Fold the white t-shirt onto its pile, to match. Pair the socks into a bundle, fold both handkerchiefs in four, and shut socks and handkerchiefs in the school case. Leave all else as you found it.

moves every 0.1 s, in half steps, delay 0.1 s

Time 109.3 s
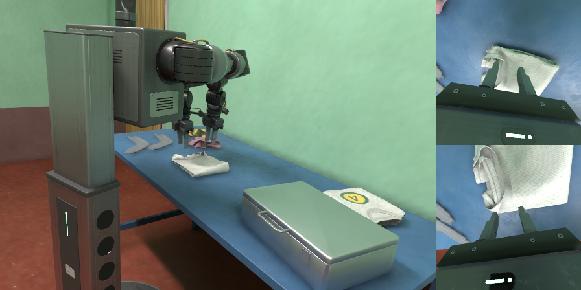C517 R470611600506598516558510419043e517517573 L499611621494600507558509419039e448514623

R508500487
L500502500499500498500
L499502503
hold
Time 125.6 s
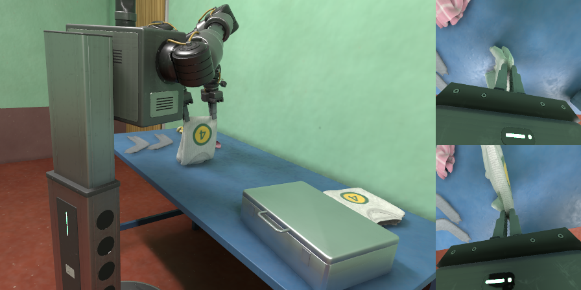C517 R472580596526595518559499420007e502480570 L500580619513599509559500419007e437494631

R499462509501498497500 L496460514e487462498
R499464509501496497500 L497462511499498498500e489468497
R503466508e490462482 L501464510501496497500e489474497
R504466507499496498500e484454478 L503468508501496497500
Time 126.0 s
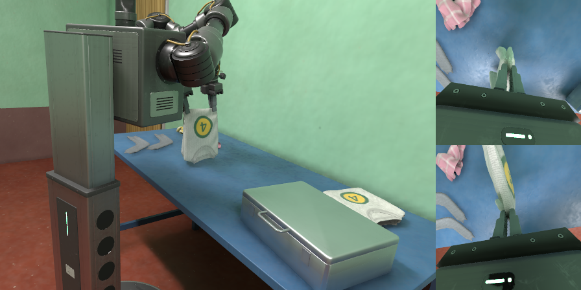C517 R472572598527594519561499421007e501474568 L499572622515598510561499421007e434486630

R508466504499496496500e489460480 L506468504501496497500
R509466501501496497500 L509468501501496497500
R514468498501496497500 L513468500501496497500
R521470493501494497500 L518470498502494499500
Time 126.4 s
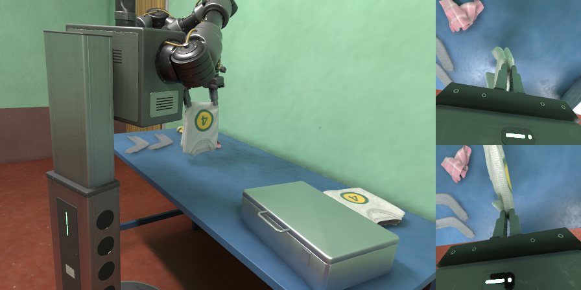C517 R473565599528594520563498423007e499466564 L501565623516598512563499423007e433482629

R527470491502494499500 L522472495502494499500
R530472490502492499500 L523470494502492499500e517476473
R534472487501492497500 L527470493503492497500e518468467
R537472484503492497500 L529472493503492497500e522472463
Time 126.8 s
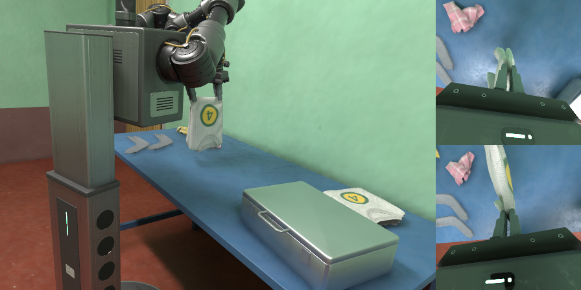C517 R479559597528593523567498426007e504461560 L506559622516598514567499426007e435478625

R540472481504492499500 L532472489503492497500
R546474481502490499500 L536474488504490499500
R550474479502490499500 L540476487504490499500
R553476476504490499500 L543476484502490499500
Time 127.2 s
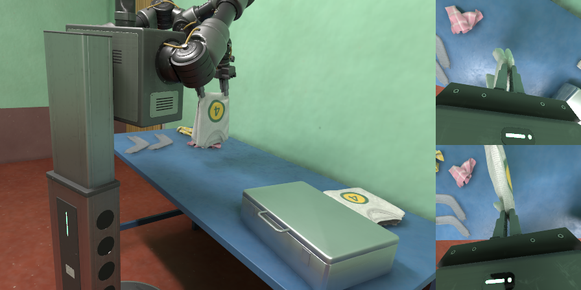C517 R489552593527592527573499431007e516455551 L514553619517597517573500431007e442473615

R554476474504490499500e551478451 L545476483503490497500
R558476470503488497500 L546476481503488497500
R559478468503488497500 L548478480504488499500
R558482470504488499500 L548482480504488499500e542500429
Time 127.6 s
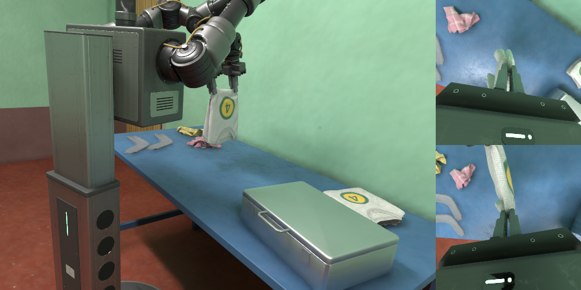C517 R500548588526591531577499437007e525452543 L522548616517597520577500437007e449473607

R538488481 L532488487e524496452
L511494496e507496483
R497498503499500498500
hold
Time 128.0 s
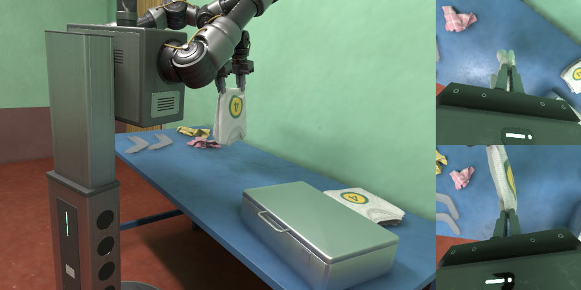C517 R507546584525591534580500440007e534451535 L528546613516596522580501440007e454473597

hold
R501500497
R504500494 L507502496
hold
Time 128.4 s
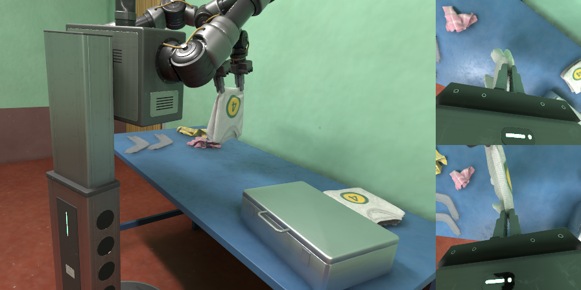C517 R507546584525591533580500440007e534451535 L528546614516596522580500440007e455473597

L500500500
hold
hold
hold
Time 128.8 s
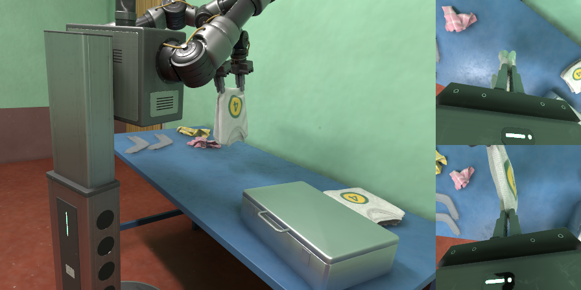C517 R506546585525591533580500440007e534451535 L528546614516596522580500440007e455473597

R501500497
hold
hold
B500500498
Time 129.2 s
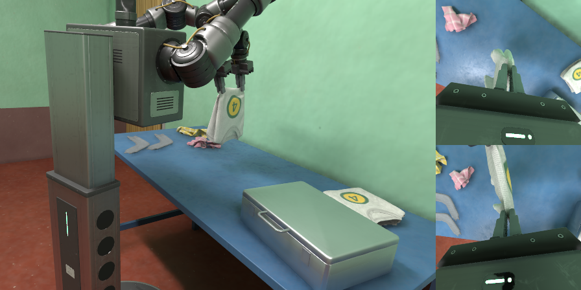C517 R507546584525591533580500440007e534451535 L528546613516596522580500440007e455473597

B500500494
B500500487
B500500479
B500500473
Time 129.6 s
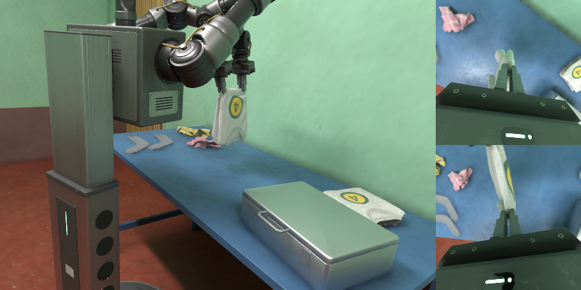C517 R508546582526591533578500438007e534451533 L531546611517596521578500438007e456473596

L501500497 B500500467
R501498497 L501500497 B500500461
B500500454
L501498497 B500500450
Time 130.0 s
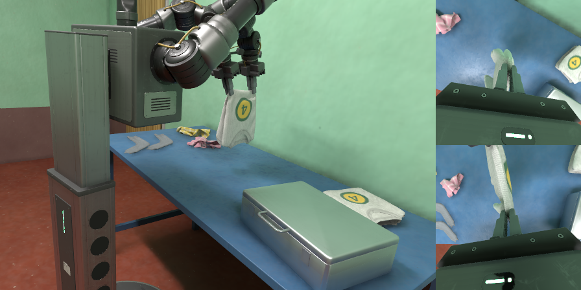C517 R516546572530591530571500430007e536451521 L541546598519596520571500430007e465473592

B500500444
R499500498 B500500439
R499500498 L499500498 B500500434
B500500431
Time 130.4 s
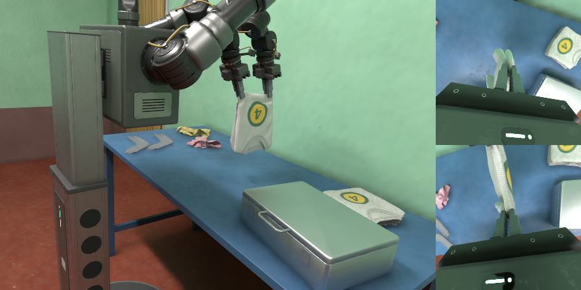C517 R527546552535591523556500417007e537451496 L557546573522596516556500417007e482474580

B500500426
B500500424
B500500420
B500500418
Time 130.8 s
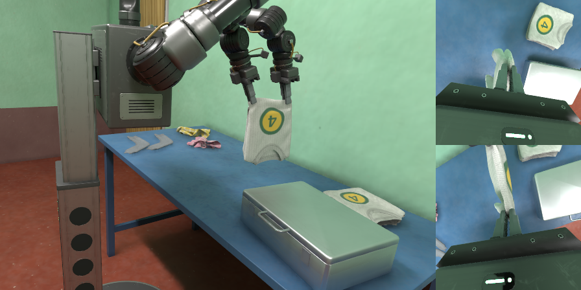C517 R534546530539591516539500408006e533451477 L567546544525596511539500408007e494474569

L499498498 B500500417
B500500416
B500500416
B500500414
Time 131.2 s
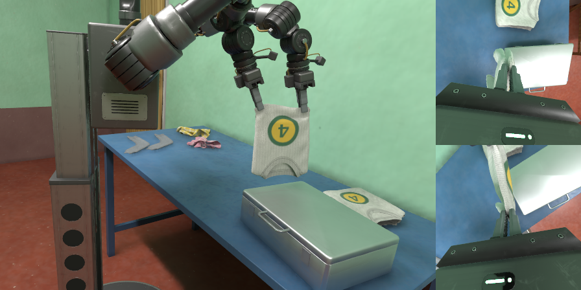C517 R536546501541591506514500401006e522451450 L572546506527596504514500401007e507474549

R497498499 B500500416
B500500416
B500500417
B500500418
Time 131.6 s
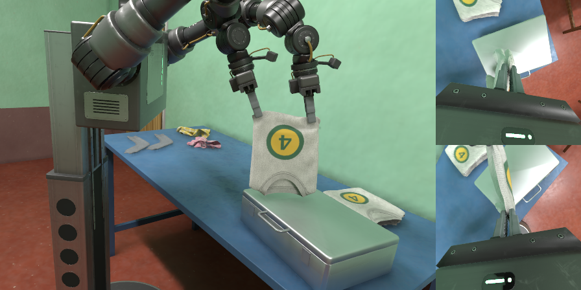C517 R531546472542591495489500401006e504451426 L567546468527596497489500401007e514474526

B500500422
B500500425
B500500429
R501500502 B500500432
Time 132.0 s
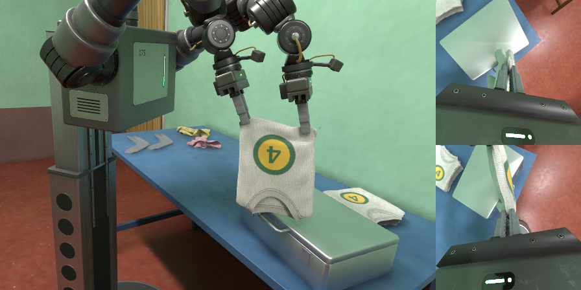C517 R520546447539591486466500406006e483451408 L554546435526596491466500406007e516474503

B500500437
B500500441
B500500445
L501500502 B500500452
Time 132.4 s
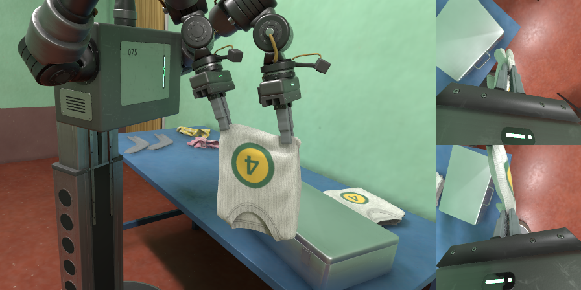C517 R505546428536591478447500415006e458452397 L536546409523596486447500415007e512474481

L501500504 B500500458
R501498504 B500500464
B500500469
B500500476
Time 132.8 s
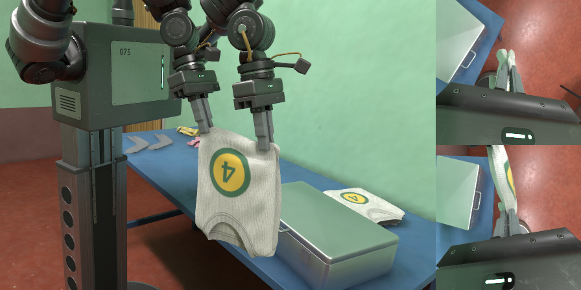C517 R496546419533591474438500421006e445451393 L524546397522596483438500421006e509474471

R501500502500500500490 L501498502 B500500482
L503498503 B500500489
hold
L503500501 B506500500
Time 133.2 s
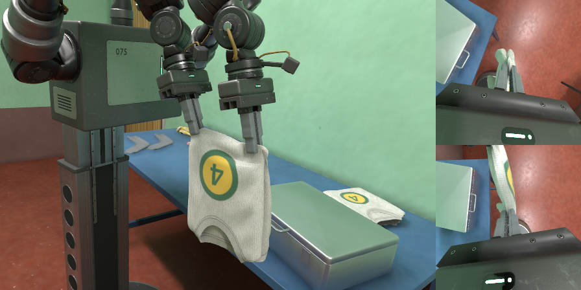C517 R492546416532591473435500424005e441451393 L520546393521596483435500424006e508473468

B517500501
B530500501
B541500501
B550500501
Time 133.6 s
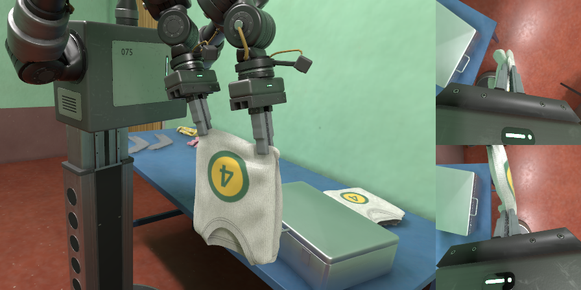C517 R499545412532591472436500424005e447451388 L527546389521596482435500424006e514473464

B557500501
B562500501
B564500501
R502500499 B563500501
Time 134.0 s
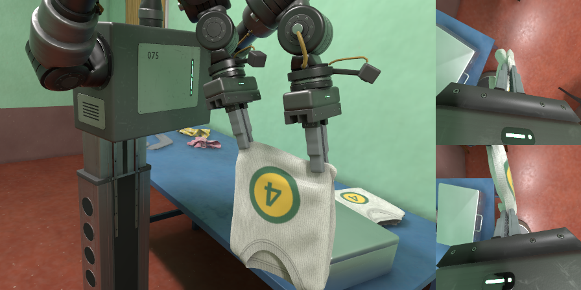C517 R520546396532591473436500423005e466451373 L548546373521596483436500424006e533473449

B562500501
B556500501
B547500501
B538500501
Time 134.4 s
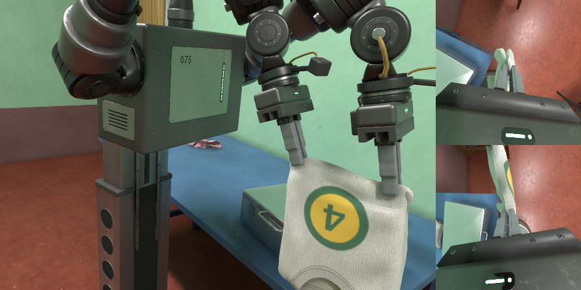C517 R541546379532591473436500423005e487452357 L569547356521596483436500423006e553473433

B527500500
B514500500
B505500502
B501500508
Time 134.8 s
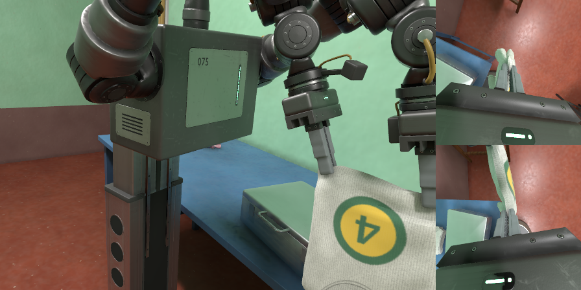C517 R548546373532591473436500423005e496452349 L577547350521596483436500423006e563473425

B503500517
B505500527
R508502499 B508500536
L509502501 B510501545
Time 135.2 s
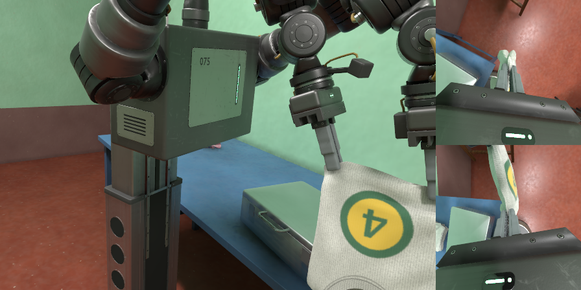C517 R556546378534591476442500419005e507451350 L585546358523596484442500419006e567473431

R503500503 B511501552
B512501558
B513501564
B515501570
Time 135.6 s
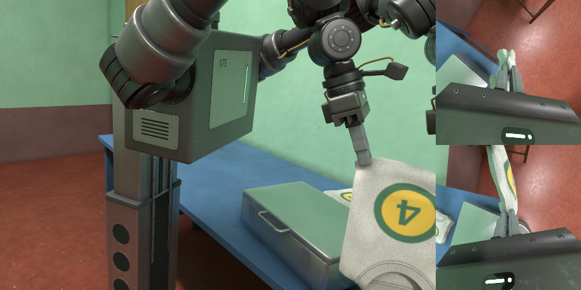C517 R574546391538591482457500410005e531451355 L607546376525596488457500410006e576473444

R503500501 L503502501 B516501575
B517501579
B517502581
L499498504 B518502582
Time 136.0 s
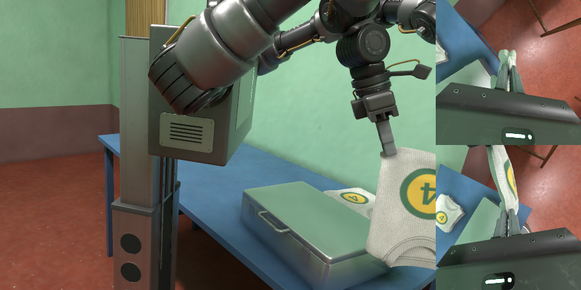C517 R592546409541591490476500403005e553451363 L628547401526596494476500403006e583473459

R497498503 B518502581
B517501578
B517501578
L497498499 B516501575
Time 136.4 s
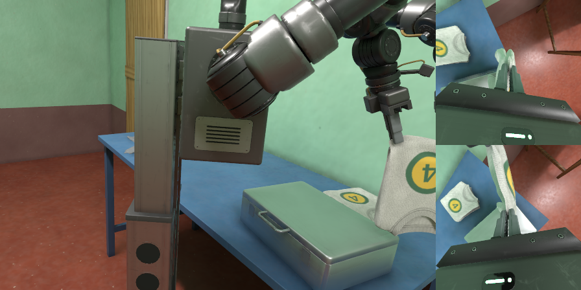C517 R610546439542591501503500400005e588452387 L646547440527596501503500400006e587473487

B515501572
B514501566
B513501560
B511501553
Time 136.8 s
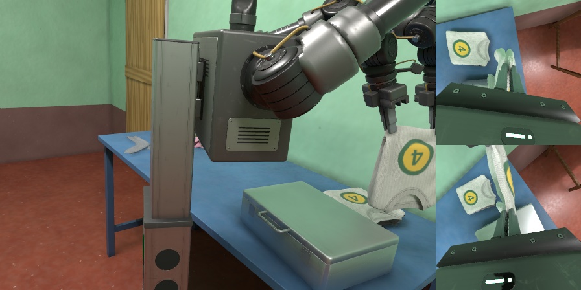C517 R617546461541591509521500402005e603452403 L652546469526596506521500402006e586473502

L499498496 B510501546
B508501537
R499500496 B506501528
L499500496 B504501520
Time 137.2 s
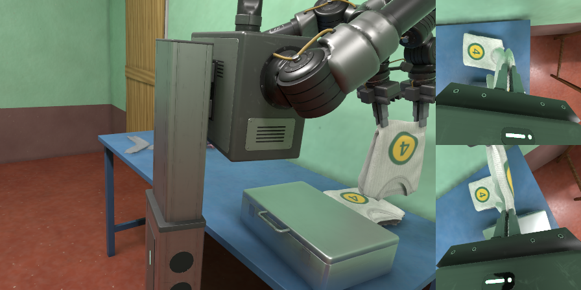C517 R620546478539591514534500406004e615452421 L654546491525596509534500406006e583473517

R499498496 B502501511
R499498496
L499498496
hold
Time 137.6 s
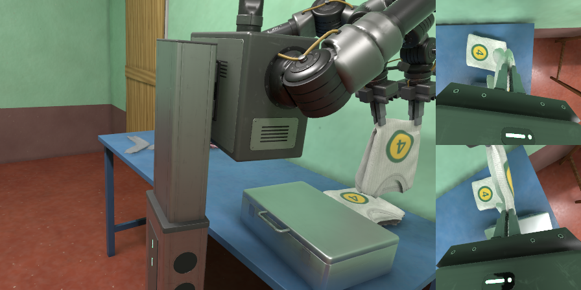C517 R620546480539591515536500407004e617452423 L653546494525596510536500407006e582473518

hold
hold
B500500500
hold
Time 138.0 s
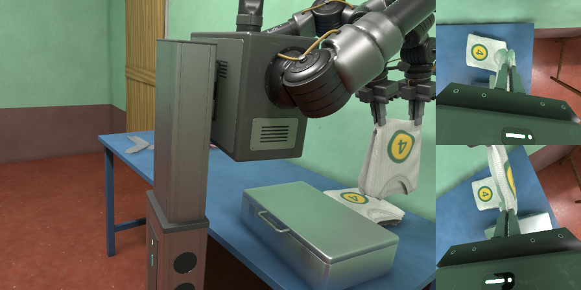C517 R620546480539591515536500407004e617452423 L653546493525596510536500407006e582473518

hold
hold
hold
hold
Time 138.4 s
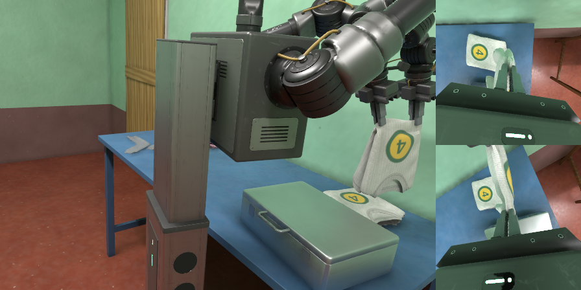C517 R620546480539591515536500407004e617452423 L653546493525596510536500407006e582473518

hold
hold
hold
hold
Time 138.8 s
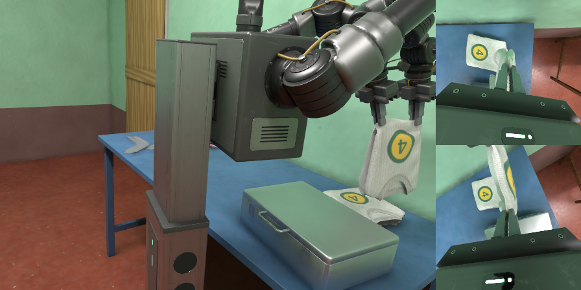C517 R620546480539591515536500407004e617452423 L653546493525596510536500407006e582473518

hold
hold
hold
hold
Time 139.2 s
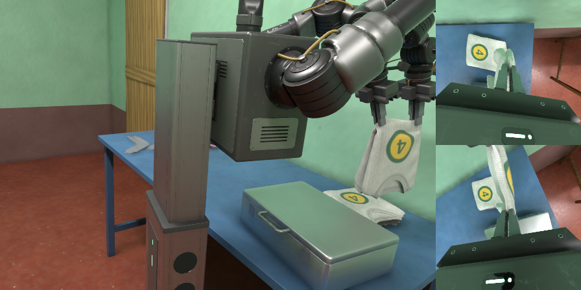C517 R620546480539591515536500407004e617452423 L653546493525596510536500407006e582473518

hold
hold
hold
hold
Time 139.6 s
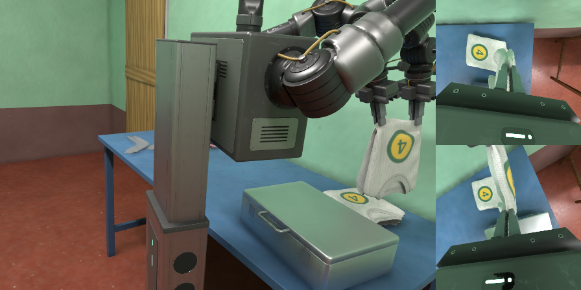C517 R620546480539591515536500407004e617452423 L653546493525596510536500407006e582473518

hold
hold
hold
hold
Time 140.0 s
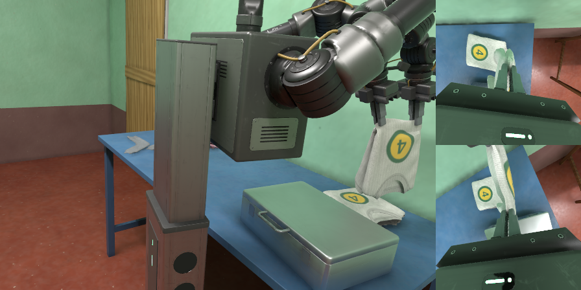C517 R620546480539591515536500407004e617452423 L653546493525596510536500407006e582473518

hold
hold
hold
R500502500 L500502500
R509510503494502496500 L509510501494500496500
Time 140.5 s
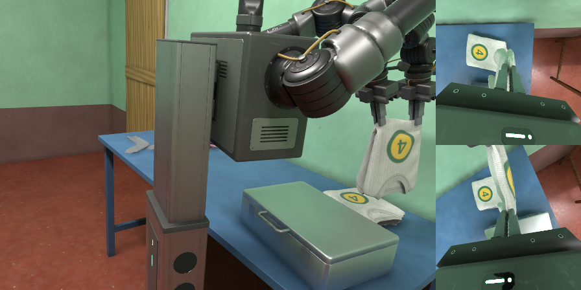C517 R620546480539591515536500407004e617452423 L653546493525596510536500407006e582473518

R518520504489502491500 L520518504487502494500
R524524509487502492500 L524524509485502492500
R522526510487502492500e486504547 L524524509485502492500
R520526504489502491500e478496547 L522524503487502494500
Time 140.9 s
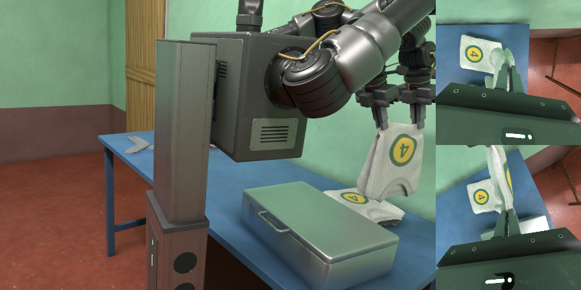C517 R623550481543590509535493407004e617454430 L657550494529596503535493407006e584476524

R519522500491502492500e484500541 L519522500490500495500
R518520498494502494500 L518520498492500494500
R521524499494502494500 L520524498494502494500
R521526499494502494500 L521526499494502494500
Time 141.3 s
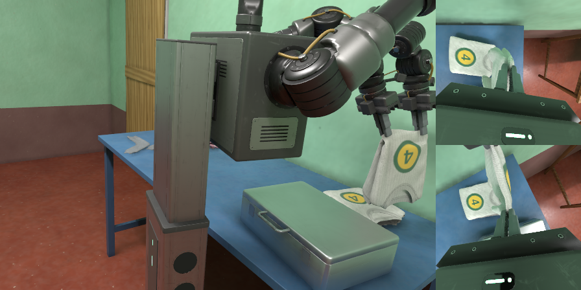C517 R628555481548588502532484407004e614454439 L661555494533594495534484407006e586480530

R521522499494502496500 L521524499494500494500
R518522498494500496500 L521522499494500494500
R518522496494500496500 L518522496494500496500
R516522497496502495500 L516520497496500495500
